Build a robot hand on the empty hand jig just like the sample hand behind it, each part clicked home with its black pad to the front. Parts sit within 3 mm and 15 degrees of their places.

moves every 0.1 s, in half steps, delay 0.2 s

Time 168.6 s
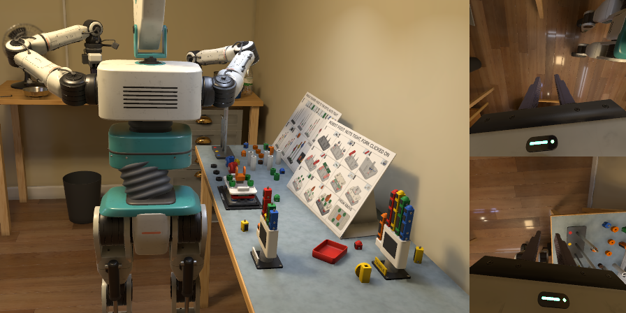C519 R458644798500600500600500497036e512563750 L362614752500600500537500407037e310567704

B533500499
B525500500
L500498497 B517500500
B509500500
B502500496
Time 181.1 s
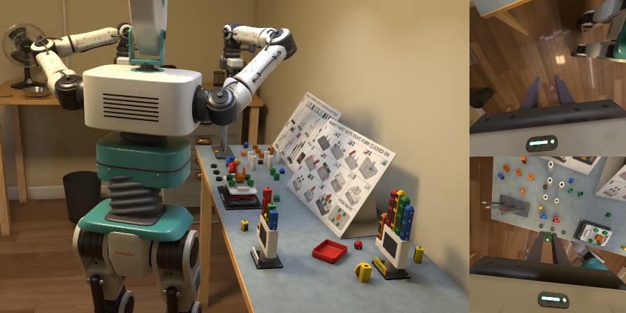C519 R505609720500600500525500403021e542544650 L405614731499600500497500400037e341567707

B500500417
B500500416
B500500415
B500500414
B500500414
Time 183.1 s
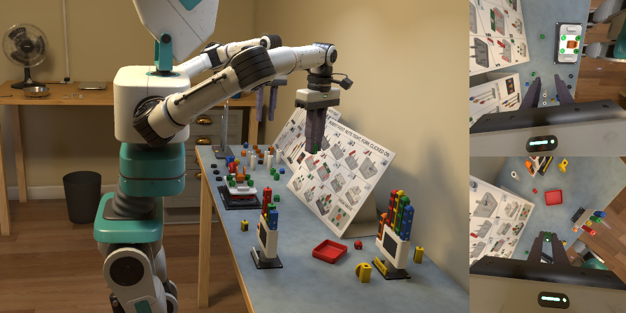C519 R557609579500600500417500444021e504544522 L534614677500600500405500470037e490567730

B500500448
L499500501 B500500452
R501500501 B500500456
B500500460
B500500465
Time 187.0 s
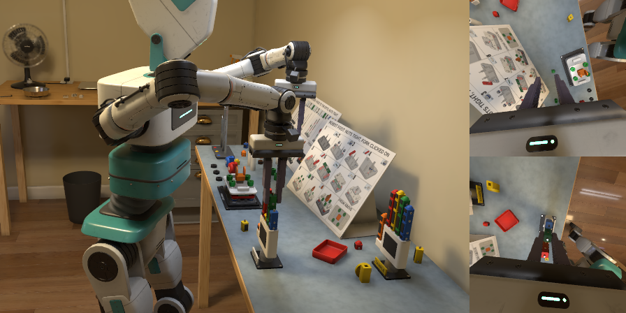C519 R529633546500600500402500482021e472550500 L549614638500600500400500505037e524567705

R499518499
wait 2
R499506499
R499498499
R500496500
R500494500
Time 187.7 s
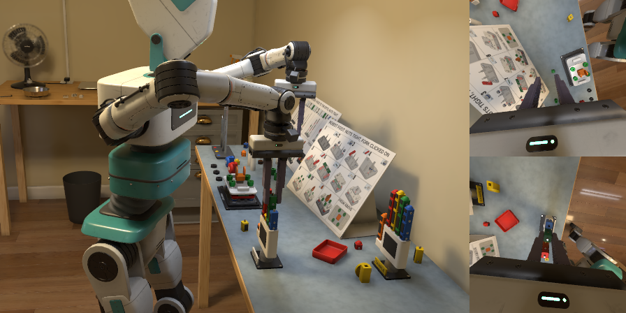C519 R529633546500600500402500482021e472550499 L550614638500600500400500505037e524567705

hold
hold
R500498500500500500515
R500500500
hold
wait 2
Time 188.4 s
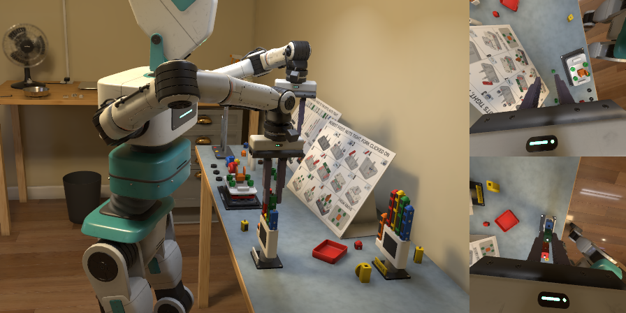C519 R529633546500600500402500482033e472550499 L550614638500600500400500505037e524567705

hold
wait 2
R499478499 L500508524500496500500
R499452496e487478506 L499516552500494500500
R494432484 L497526581500490500500
R485426465 L498532599500486500500
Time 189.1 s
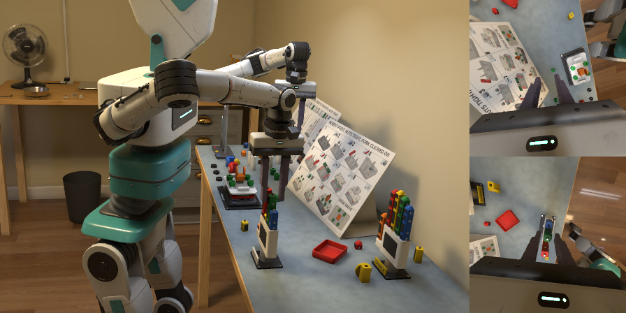C519 R529628546500600500402500482036e470548500 L550615643500600500400500503037e522568710

R475446431 L497536613500484500500
R465472402 L495538620500484500500
R459486389 L495540623501484501500
R459490392 L496540624501484501500
R463492402e441522464 L498540626503484500500
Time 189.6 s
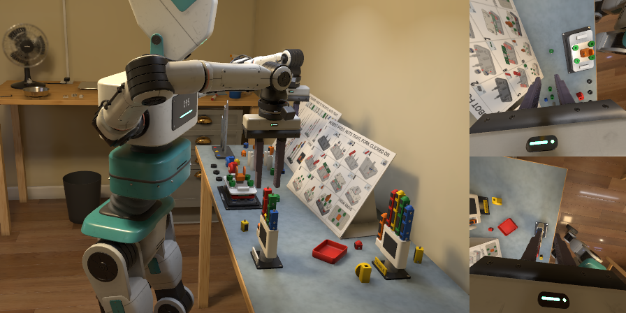C519 R521615526501600501402501482036e455549490 L549625674500600500401500488037e504579731

R469492415 L498538626501482499500
R478494437 L496540624500482500500
R485498460 L496540624501484501500
R494498481 L499540625503484500500
R499500493 L498540626501484499500
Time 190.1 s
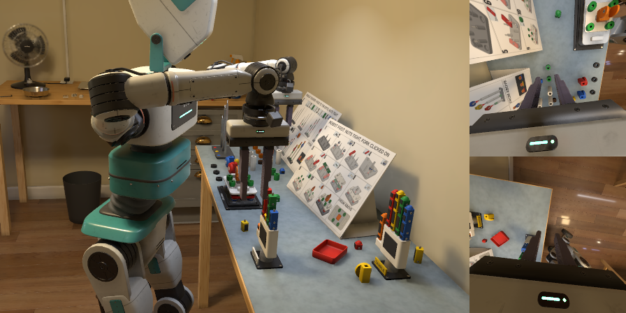C519 R514614506500600501402501482036e442555482 L548636708499600499404499472037e483586742

L498540626501482499500e457512509
L496540624501482499500e471512504
L498540623503484500500e480508502
L499540625501484499500e492502500
L499540625501484499500e506498497
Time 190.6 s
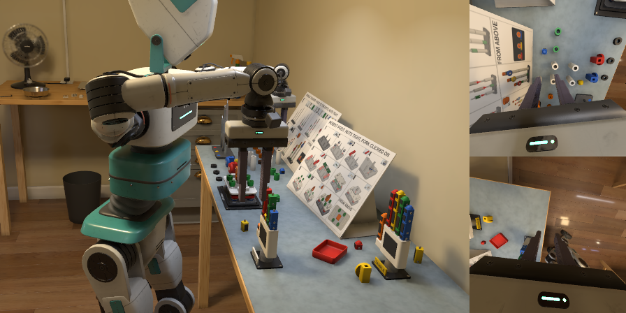C519 R513614505500600500402500482036e442555482 L548648743499600499410499457037e473589744

L499538622501484499500e519498497
L500534610501488499500
L501530594503494500500
L502520568504498499500
L505514544
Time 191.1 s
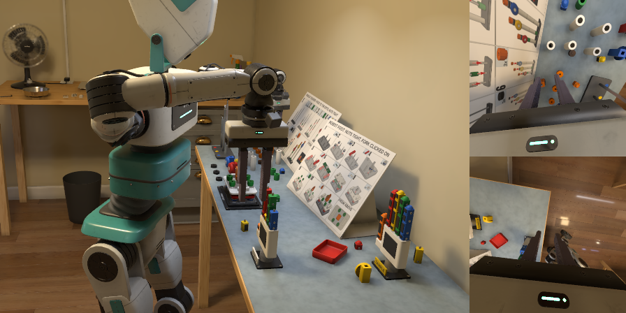C519 R513614505500600500402500482036e442555482 L547658774499600499415499447037e479588743

L503506521
hold
hold
hold
hold
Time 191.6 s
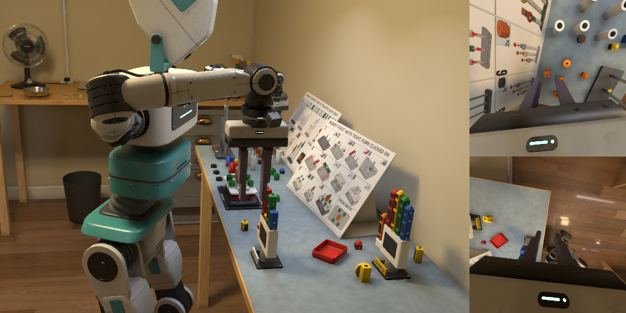C519 R513614505500600500402500482036e442555482 L547659780500600500415500447037e482588742

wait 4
L501502499
hold
L501500499
hold
hold
L501522499
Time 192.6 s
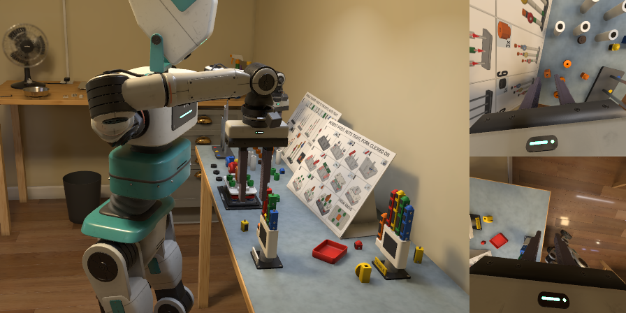C519 R513614505500600500402500482036e442555482 L547659780500600500415500447037e482588742

L501544499497498500500
L501554501
L501550501500500500500
L500540500
L499528499
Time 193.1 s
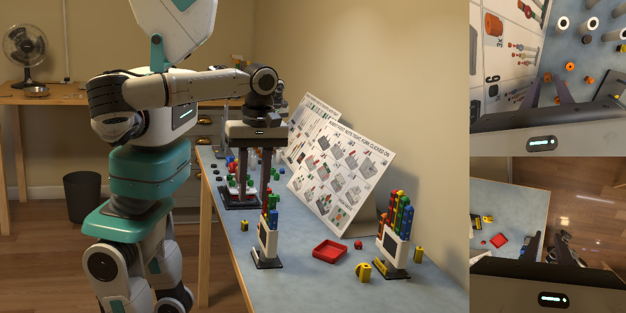C519 R513614505500600500402500482036e442555482 L548670780500600499416499446037e485588741

hold
L500504500
hold
L499500501500500500464
hold
hold
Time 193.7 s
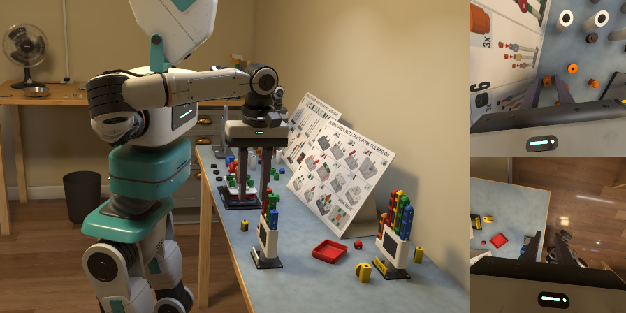C519 R513614505500600500402500482036e442555482 L547674780500600500416500446037e486589741

hold
hold
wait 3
L501474499
L501444499
L500416500
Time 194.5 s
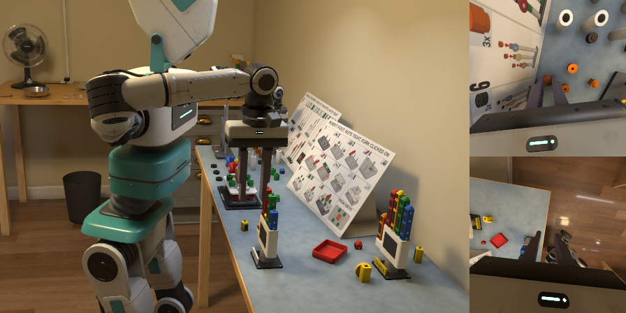C519 R513614505500600500402500482036e442555482 L547673780500600500416499446021e485589741

L499398496
L497396470500502500500
L495404440
Re500498500 L491432406500504503500e461510508
L488462379500508503500
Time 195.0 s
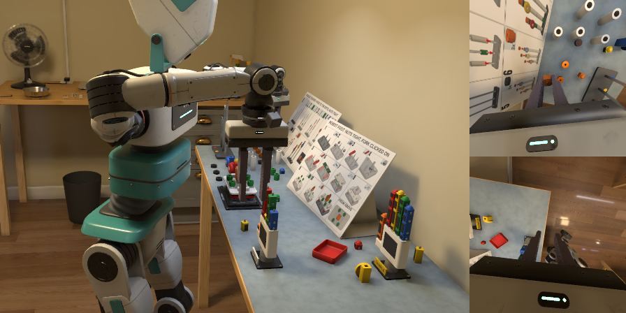C519 R513614505500600500402500482036e442555482 L547648775501600500415501447021e478587743

L487478366499508501500
L486482365496508501500
L486480365496508501500
L487480363497508503500
L486480362497508503500
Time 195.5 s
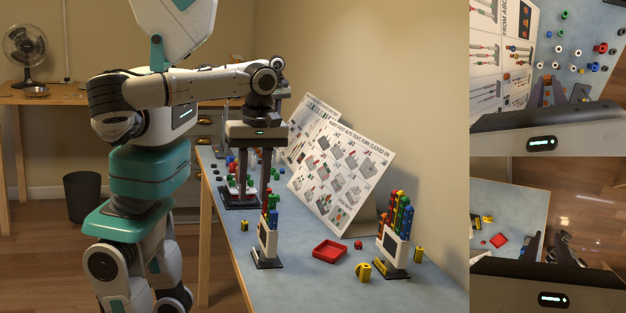C519 R513614505500600500402500482036e442555482 L544638743501600501412502452021e470589745

L486480362497508503500
L484480363496508501500
L487480363496508501500
L487482363497508503500
L486482362497508503500
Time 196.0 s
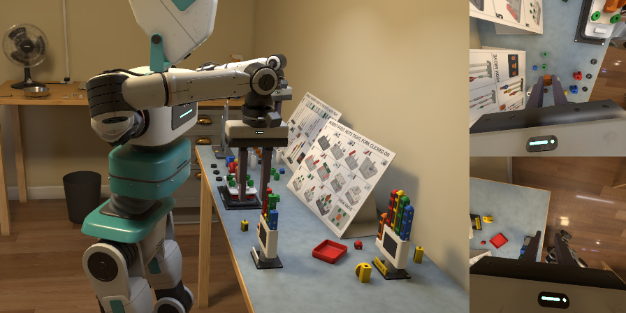C519 R513614505500600500402500482036e442555482 L540632707501600501409501459021e480586743

L484480363497508503500e583468463
L484480363499508501500e589462455
L484478363499508501500e594456440
R500500500 L484480363497508503500e592454428
L486480365497508503500
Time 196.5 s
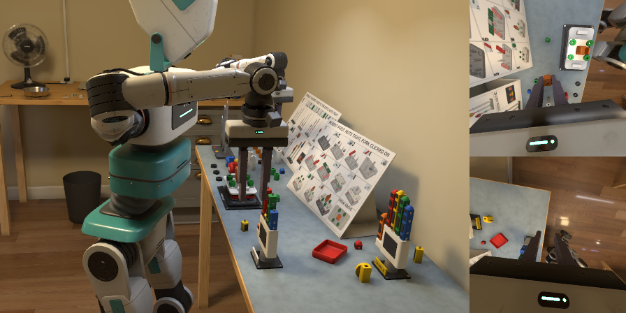C519 R513614505500600500402500482036e442555482 L536627671501600501406501465021e503577731

L484480363497508500500
L484480363497508500500
L484480363499508501500
L484480363497508503500e553460377
L484480363499508501500e539460376
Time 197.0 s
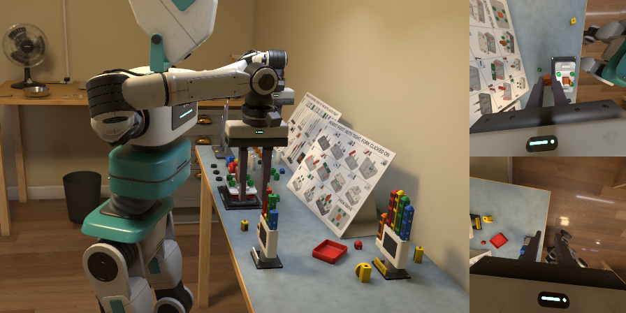C519 R513614505500600500402500482036e442555482 L533621635501600501404501472021e525566704

L486480365497508500500
L484480363497508500500
L486480365497508500500
L486482365497506500500
L486484365497504500500
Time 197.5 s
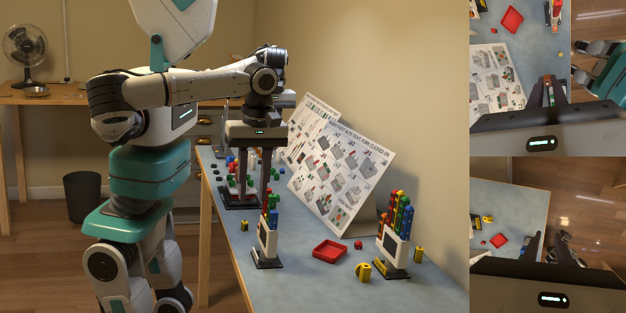C519 R513614505500600500402500482036e442555482 L529615598500600501402500479021e531558668

L486498370
L491548406
L494598449
L498614480
L500604494
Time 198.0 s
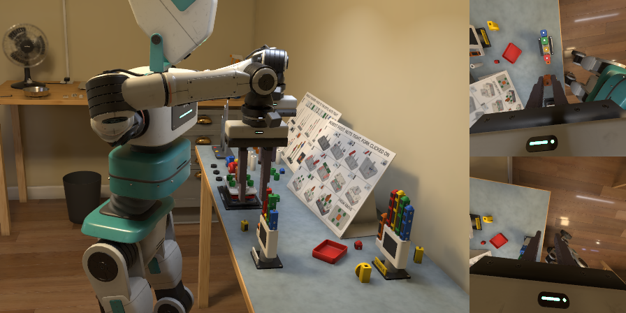C519 R513614505500600500402500482036e442555482 L525619568500600501402500482021e528561642

L499576499
L497550500
L499524501
hold
hold
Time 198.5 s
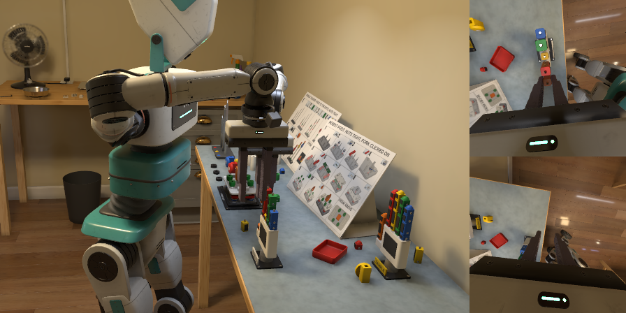C519 R513614505500600500402500482036e442555482 L525640567500600500402500482021e530570642

L500500500
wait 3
L499522499e500504497
L499546499501502501500
L499556499
L501552499500500500500
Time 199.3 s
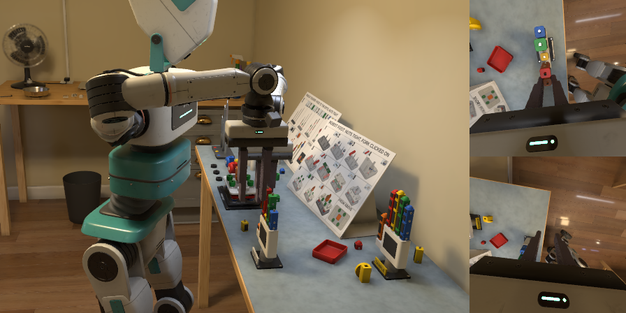C519 R513614505500600500402500482036e442555482 L525645567500600500402500482021e531572641

L500538500
L499524501
L500518500
L501516499
hold
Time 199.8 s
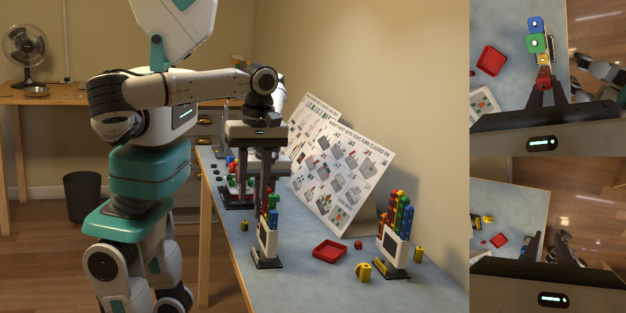C519 R513614505500600500402500482036e442555482 L525655567500600500402500482021e531577641

hold
L500506500
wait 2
L500512500
L500516500
L500518500
L500520500
hold
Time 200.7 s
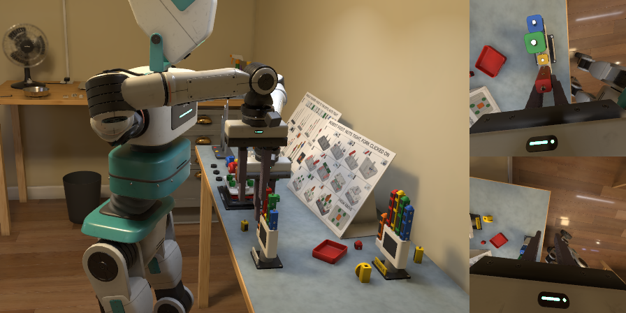C519 R513613505500600500402500482036e442555482 L525655567500600500402500482021e531577641

hold
L501508499
L501498499
L501496499
hold
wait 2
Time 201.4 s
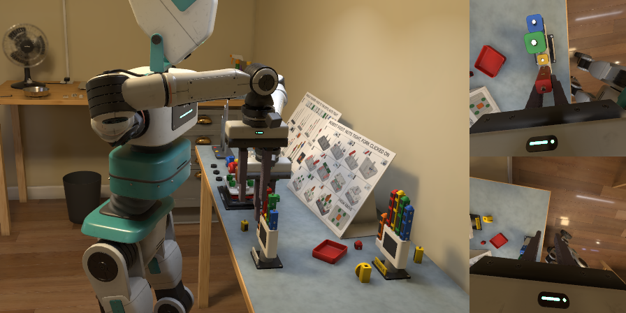C519 R513614505500600500402500482036e442555482 L525655567499600500402499482021e531577641

hold
L501498499500500500516
L501500499
hold
hold
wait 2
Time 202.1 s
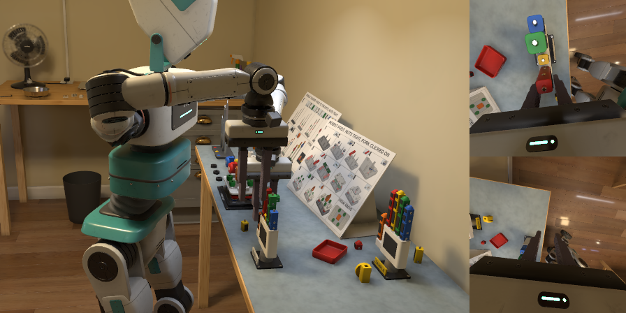C519 R513614505500600500402500482036e442555482 L525655566499600500402499482037e531577640

hold
hold
hold
L499502501
hold
L499500501
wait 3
L500474500
L500444500
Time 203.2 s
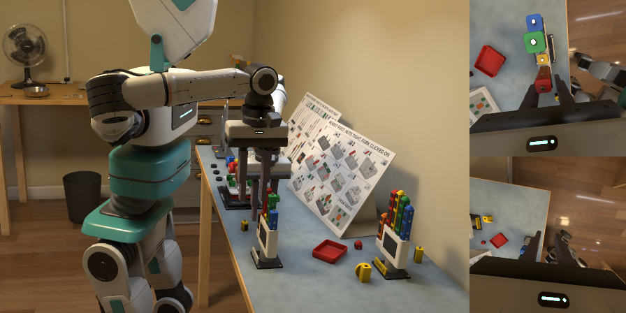C519 R513614505500600500402500482036e442555482 L525655567499600500402499482037e531577641

L500416500
L500396500
L501380504
L499380517501496499500
L495420561501488499500
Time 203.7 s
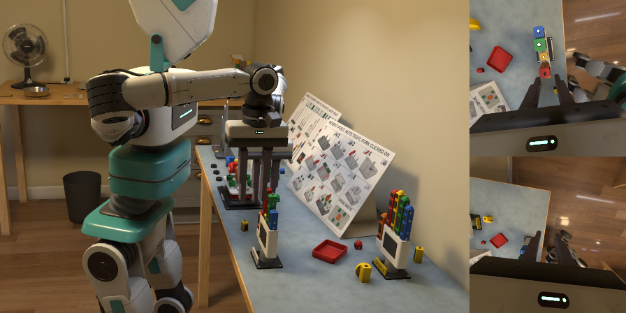C519 R513614505500600500402500482036e442555482 L525635567499600500402499482037e529566642

L493470606500478500500
L495502631501474501500
L493516636501474501500e509498632
L492520634501474501500
L493522636501474501500
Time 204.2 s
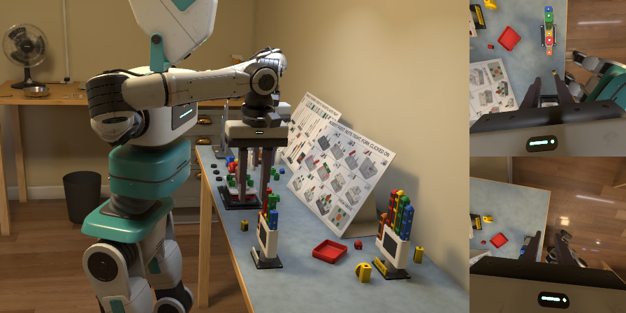C519 R514614505500600500402500482036e442555482 L524621590500600500406500467037e532559669

L494522637503472503500
L491522637503472503500
L490522635501474501500
L490522635501474501500e430532628
L493520636504472502500
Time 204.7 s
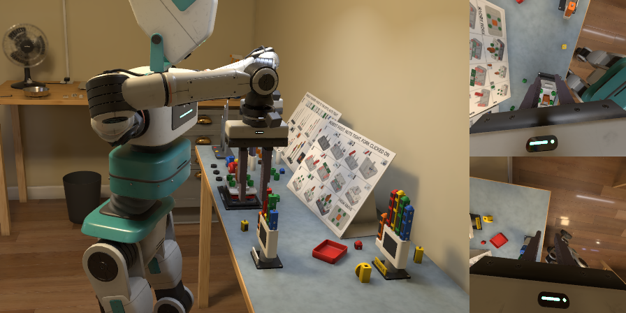C519 R513614505500600500402500482036e442555482 L522627627500600499417500444037e524566706

L493520636504474502500
L493522636501474501500
L490522635501474501500
L490522635503474500500
L492520634504472502500
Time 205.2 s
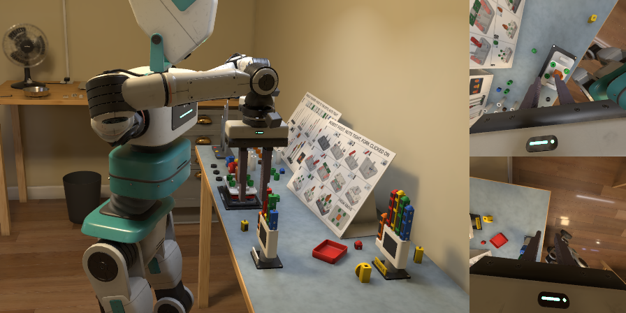C519 R513614505500600500402500482036e442555482 L521632663500600499433499426037e495580737

L493520636504472502500
L493522636503474500500e380554519
L490522635501474501500e389538508
L492522634501474501500e401500500
L491520637504474502500e409468498
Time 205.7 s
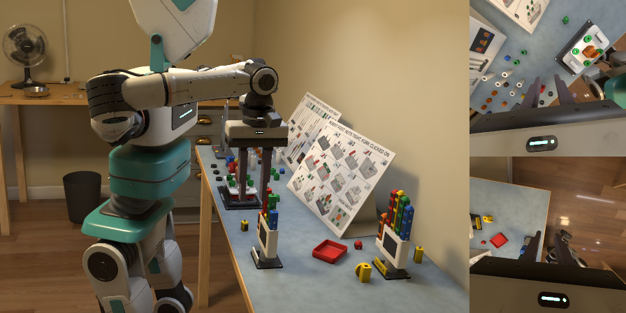C519 R513614505500600500402500482036e442555482 L519637699500600499454499411037e461594745

L493520638503472500500e425454495
L493518638504472499500
L493518638504474499500
L494522637503478500500
L493526636503482500500e499498501
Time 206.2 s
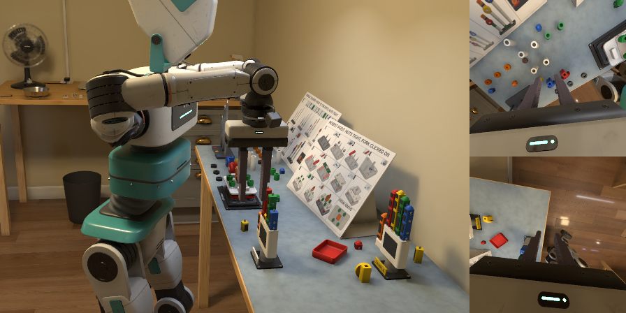C519 R513614505500600500402500482036e442555482 L518641736500600499477499403037e444587744

L494548624503488500500e508502503
L495572605e511504503
Re500500500 L495590569e510508502
L497594535e508512500
L499574514
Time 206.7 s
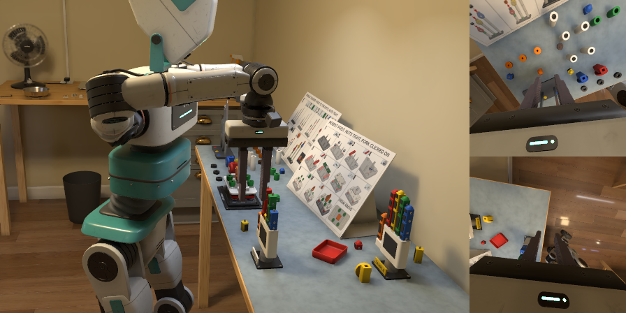C519 R513614505500600500402500482036e442555482 L516654767500600498489498401037e446588744

L498550504
L499526501
hold
hold
hold
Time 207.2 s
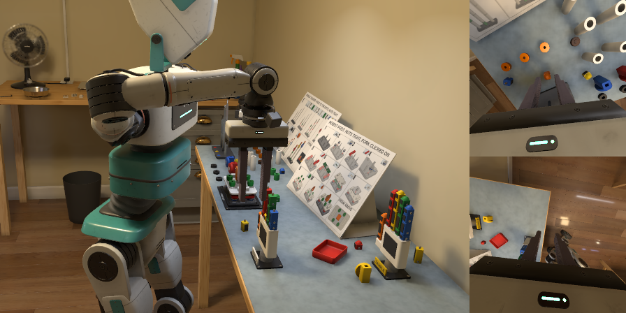C519 R513614505500600500402500482036e442555482 L516669770500600499489499401037e447589745

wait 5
L501500499
hold
hold
hold
L501508501501498499500
L503518500
L503522500
L500522500
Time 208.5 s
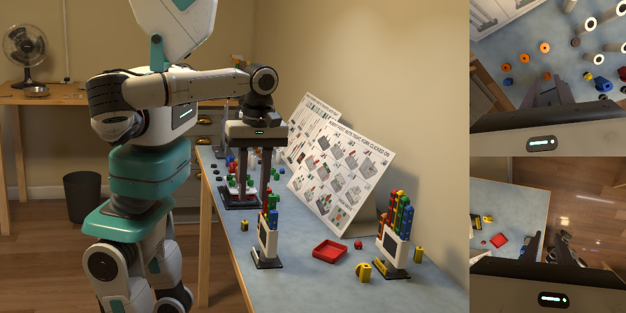C519 R513614505500600500402500482036e442555482 L517670770500600500490500401037e447589745

L500522500
L500522500
L500514500
hold
hold
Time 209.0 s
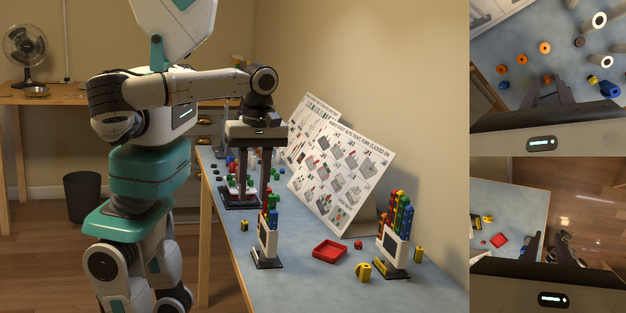C519 R513614505500600500402500482036e442555482 L517676770500600500490500401037e449589745

L500500500500498500464
hold
hold
hold
hold
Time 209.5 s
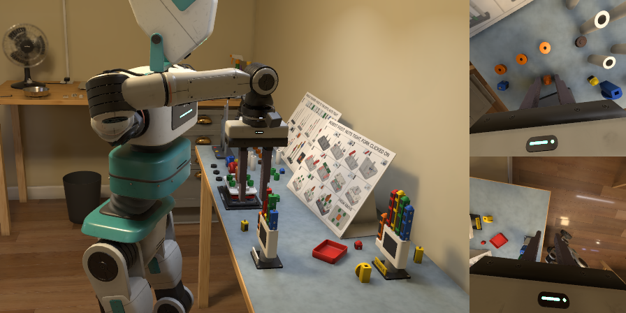C519 R513614505500600500402500482036e442555482 L517676770500600500491500400019e448589745

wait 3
L501476499e497504500
L501450499e487500498
L500424500e487496498
L499408499
L502400482
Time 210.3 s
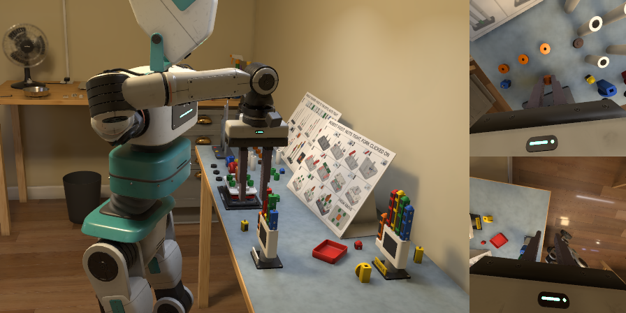C519 R513614505500600500402500482036e442555482 L517669770500600500491500400018e446589744

L508406461500496503500
L514440426500490503500e500498500
L518478395499486501500e500504500
L520496382500484500500e507504502
L520500379497482500500e517500504
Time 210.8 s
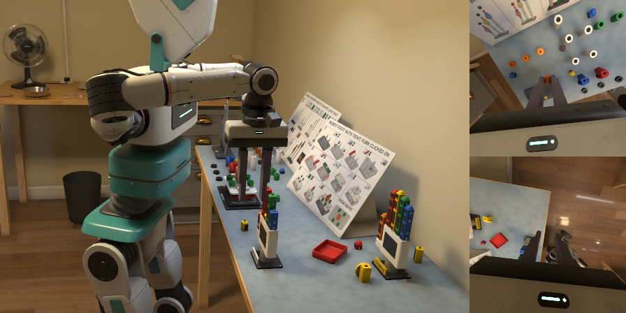C519 R513614505500600500402500482036e442555482 L519647758500600501495501400018e445587744

L522502378497482500500e528500504
L522502378497484500500e541500506
L520506379499486501500e551500505
L519516386499488501500e559498506
L514554417497492500500e547498504
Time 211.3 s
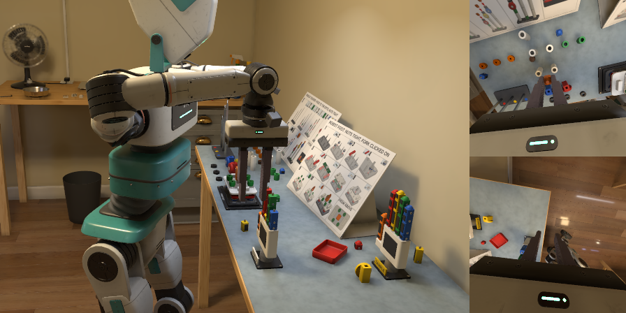C519 R513614505500600500402500482036e442555482 L524647725500600501511501401018e454587745

L509590454497496500500
L502600482
L500592494
L500568500
L500544503
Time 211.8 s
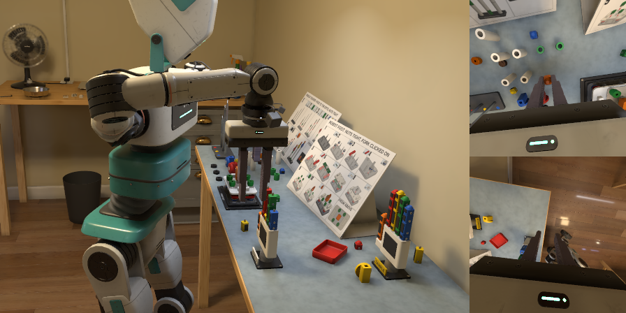C519 R513614505500600500402500482036e442555482 L527666710499600501516501401018e463586745

L499528501
L500520500
L500512500
L500504500500500500518
hold
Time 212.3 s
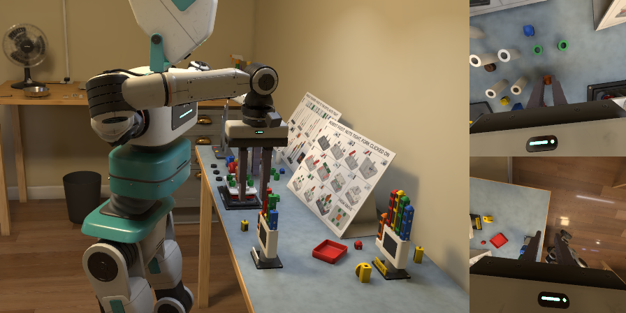C519 R513614505500600500402500482036e442555482 L527676710500600501516501401018e465585745

hold
hold
hold
hold
hold
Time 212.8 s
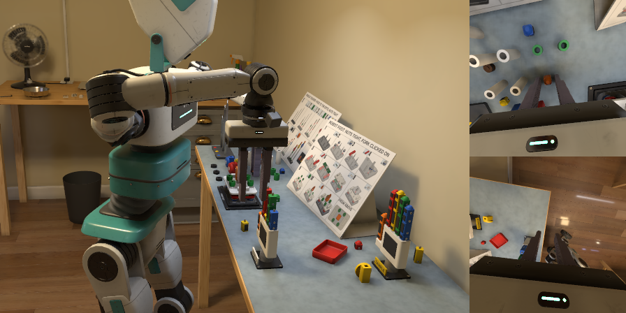C519 R513614505500600500402500482036e442555482 L527676710500600501516501401036e465585745

hold
L500474500
L500446500
L500418500500502500500e476506503
L500406500500512500500e480510499
L500428500500546500500e493508501
L500462500501580501500
